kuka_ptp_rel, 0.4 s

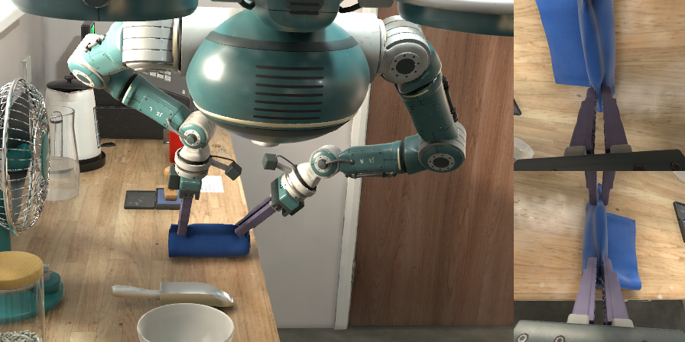R joints 24 37 -73 105 -139 33 -29, 262 20 68, 23 67 -70, 97 -7 24, 7. L joints 74 31 -126 120 -143 72 20, 262 139 69, 27 10 -96, -96 1 -27, 8. Torso joints 770. Camera -1272 170 697, 94 -11 -31, -10 -99 5

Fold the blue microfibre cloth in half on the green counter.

R: PTP_REL {A1 14.77, A2 -2.98, A3 -0.54, A4 -8.20, A5 20.19, A6 3.97, A7 -10.40}
R: GRIP(4.3)
L: PTP_REL {A1 6.57, A2 -0.66, A3 1.21, A4 -2.59, A5 -1.07, A6 0.65, A7 -0.73}
L: GRIP(6.0)
SET_torso({t1 -1.0})
